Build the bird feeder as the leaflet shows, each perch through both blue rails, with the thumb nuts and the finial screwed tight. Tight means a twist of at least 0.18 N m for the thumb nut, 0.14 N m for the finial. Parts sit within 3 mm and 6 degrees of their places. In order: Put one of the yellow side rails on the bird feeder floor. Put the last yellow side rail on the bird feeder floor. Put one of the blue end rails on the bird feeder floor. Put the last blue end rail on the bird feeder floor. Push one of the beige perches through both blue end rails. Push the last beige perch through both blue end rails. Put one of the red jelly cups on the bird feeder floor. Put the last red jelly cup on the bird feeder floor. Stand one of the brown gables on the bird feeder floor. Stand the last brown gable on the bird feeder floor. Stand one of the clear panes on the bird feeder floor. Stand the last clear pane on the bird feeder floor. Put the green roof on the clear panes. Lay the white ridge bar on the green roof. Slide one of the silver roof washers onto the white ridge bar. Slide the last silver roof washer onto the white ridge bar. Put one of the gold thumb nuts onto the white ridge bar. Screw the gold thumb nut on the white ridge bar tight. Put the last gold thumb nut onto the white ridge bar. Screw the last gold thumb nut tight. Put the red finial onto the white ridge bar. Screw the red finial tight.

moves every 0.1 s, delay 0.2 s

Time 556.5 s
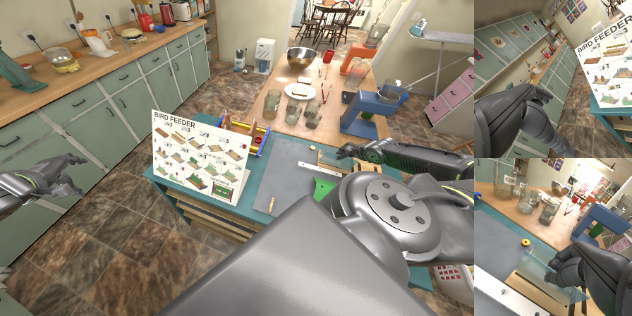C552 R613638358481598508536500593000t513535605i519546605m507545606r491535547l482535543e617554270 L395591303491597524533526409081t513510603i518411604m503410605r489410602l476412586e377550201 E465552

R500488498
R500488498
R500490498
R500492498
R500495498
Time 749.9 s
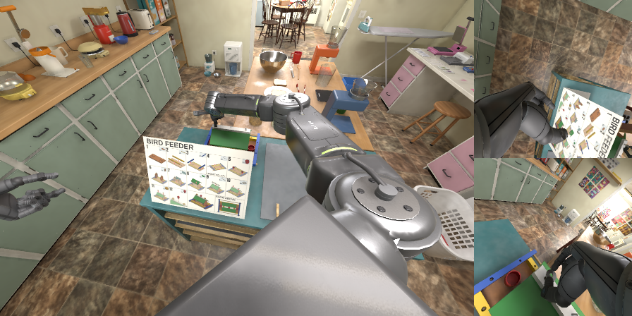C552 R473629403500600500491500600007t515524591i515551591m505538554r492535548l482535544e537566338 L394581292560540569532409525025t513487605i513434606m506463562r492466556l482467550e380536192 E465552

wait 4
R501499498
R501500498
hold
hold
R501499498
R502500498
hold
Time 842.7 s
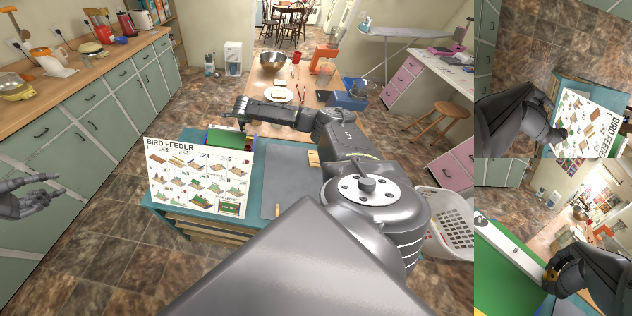C552 R506628397500600500521500598016t513523604i520551605m505554605r491536547l482535542e566572332 L394582292560540569532409525025t513487605i513434606m506463562r492466556l482467550e380536192 E465552

R500500499499514500500e486486508
hold
hold
R501500498500501500500
hold
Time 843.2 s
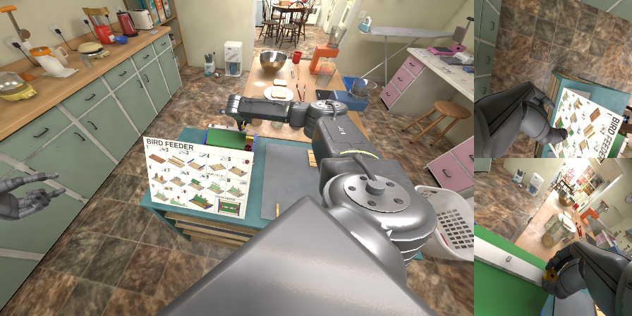C552 R506628397500600500542500591016t513523604i520551605m505554605r491536547l482535542e560569335 L394582292560540569532409525025t513487605i513434606m506463562r492466556l482467550e380536192 E465552

hold
R501500499
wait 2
Rt501508498i499496499m500496499
Rt499500500i500499500m500499500
Rt500499500i500501500m500501500
Rt500498500i500502500m500502500
Rt500498500i500502500m500502500
Rt500497500i500503500m500503500
Rt500492500i500511500m500508500r500499503l500499503
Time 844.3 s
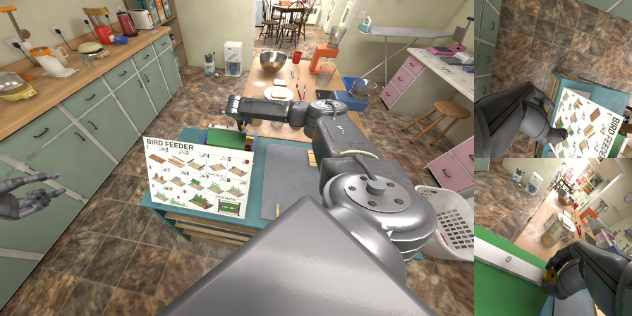C552 R506628396500600500542500591021t513521604i521553606m505556605r491536547l482535542e560569335 L394582292560540569532409525025t513487605i513434606m506463562r492466556l482467550e380536192 E465552

Rt500494501
Ri499508500r500498506l501498505
Rt500499500r500500504l500500503
Rr500500503l500500503
Rr500500502l500500501
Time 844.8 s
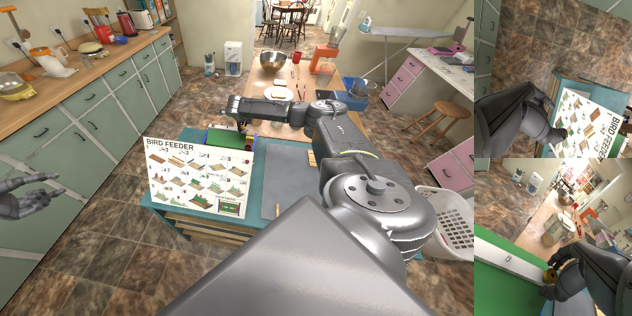C552 R506628396500600500542500591037t512514605i520564606m505564606r492534551l482533546e560569335 L394582292560540569532409525025t513487605i513434606m506463562r492466556l482467550e380536192 E465552

R500500499500495500500l500500501e501495501
R501500498500486500500m501500500l500500501
R501500498500473500500r500500501e518488497
R501499497500460500500r500499501l501499502
R500499498500450500500l501499501
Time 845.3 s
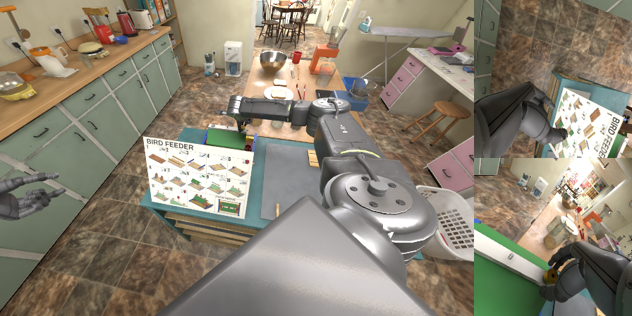C552 R506628396500600500533500594037t513514604i520564606m505564606r492534554l482534549e561567335 L394582292560540569532409525025t513487605i513434606m506463562r492466556l482467550e380536192 E465552

R500499498500446500500
R501499498499444501500
R501499498499444501500
R501498499500445501500
R501498500501445502500
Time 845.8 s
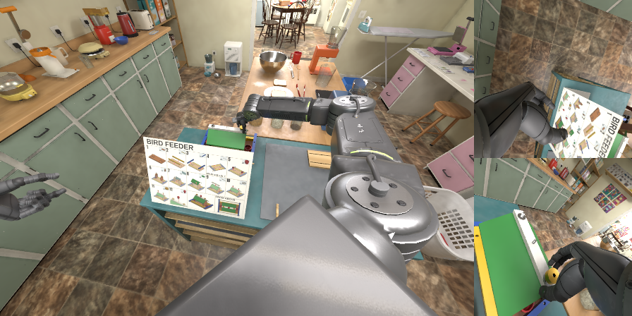C552 R505629396502600499458502591037t513514604i520564606m506564606r492533555l482533550e572564332 L394582292560540569532409525025t513487605i513434606m506463562r492466556l482467550e380536192 E465552

R502497500501445502500
R501498500500444502500
R500498498500449502500
R499498497500458502500
R499498497500472502500
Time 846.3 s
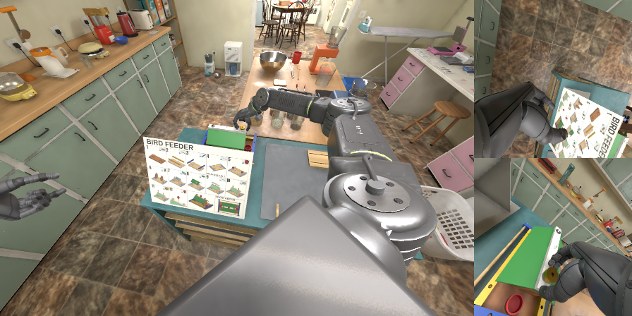C552 R506629396502600500404502529037t513514604i520564606m506564606r492533555l482533550e571565332 L394582292560540569532409525025t513487605i513434606m506463562r492466556l482467550e380536192 E465552

R500498498500485501500
hold
hold
hold
Rt500503500i500496500m500497500
